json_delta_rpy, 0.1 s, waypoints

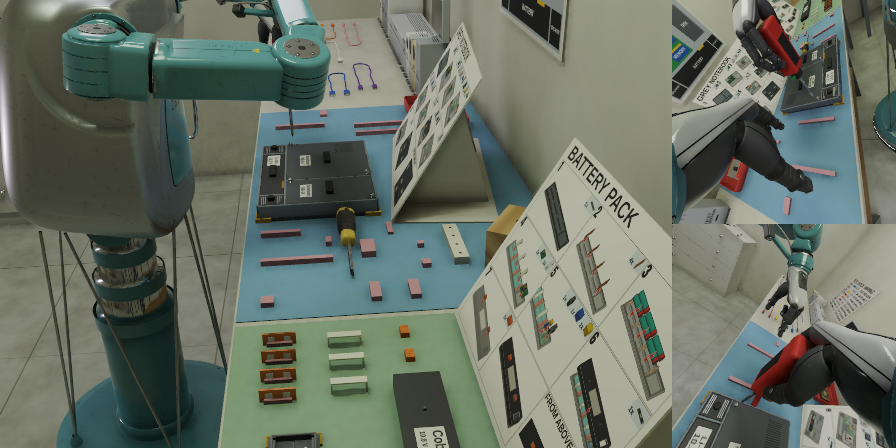R 348 194 208, -6 12 -99, 17 98 11, 35, tips 15 13 124, 21 63 125, 4 64 126. L 323 370 169, 0 0 -100, -63 78 0, 61, tips 15 6 124, 15 -96 127, 6 -43 74. Base. Camera 402 -1372 624, 2 89 -45, 100 -4 -5

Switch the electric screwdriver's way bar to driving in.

{"right": {"position": {"x": -0.4, "y": -0.2, "z": -1.9}, "rotation": {"roll": -0.5, "pitch": 1.0, "yaw": 0.0}, "grip": 0.21, "thumb": {"thumb_x": 3.7, "thumb_y": 43.8, "thumb_z": -13.9}, "index": {"index_x": -0.8, "index_y": -29.0, "index_z": -13.9}, "middle": {"middle_x": 0.9, "middle_y": -14.8, "middle_z": -7.2}}, "left": {"position": {"x": -0.3, "y": -0.6, "z": 0.7}, "grip": 0.64, "index": {"index_x": -0.3, "index_y": -3.6, "index_z": -1.1}, "middle": {"middle_x": 0.0, "middle_y": 0.1, "middle_z": 0.1}}, "base": {"forward": -0.1, "left": 0.1, "turn_left": 0.0}}
